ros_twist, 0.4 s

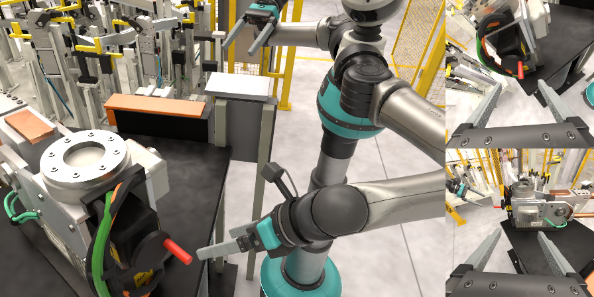R 321 32 475, 42 76 -50, 83 -54 -12, 80. L 279 528 327, 72 -14 -68, -48 -81 -33, 80. Camera 220 882 828, 13 -77 -63, -99 -17 1

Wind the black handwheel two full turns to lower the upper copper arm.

finished: true
